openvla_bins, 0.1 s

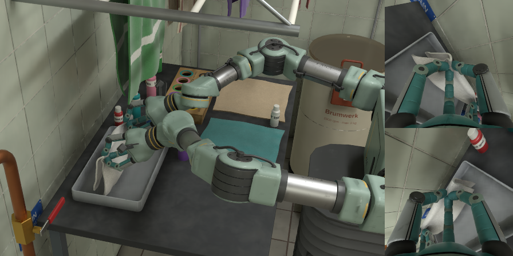R -187 -16 1600, -83 32 47, 51 77 38, 0, tips 0 -13 144, 5 4 141, -5 2 141. L -228 79 1464, -82 32 47, -51 -77 -38, 4, tips 0 13 144, 7 -3 142, -8 -3 142. Base. Camera 1027, 3 -82 -57

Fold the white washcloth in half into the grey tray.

124 124 127 129 125 132 37 128 128 128 128 128 128 128 128 128 123 123 126 129 125 132 36 128 128 128 128 128 128 128 128 128 128 128 128
